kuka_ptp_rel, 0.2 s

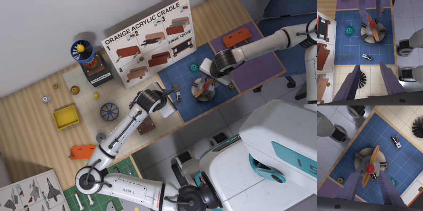R joints 101 28 -101 111 -84 81 142, 391 -79 140, 0 0 -100, 86 50 0, 45. L joints 83 54 -76 122 97 -75 -15, 393 109 191, 6 -42 -91, -99 -14 0, 50. Torso joints 372. Base. Camera 228 259 1124, 17 -9 -98, -45 -89 0

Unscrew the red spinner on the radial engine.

R: PTP_REL {A1 -0.33, A2 -0.05, A3 -0.46, A4 -0.03, A5 -0.43, A6 -0.54, A7 9.03}
L: PTP_REL {A1 -0.51, A2 -0.10, A3 -0.29, A4 0.29, A5 -0.51, A6 0.45, A7 0.08}
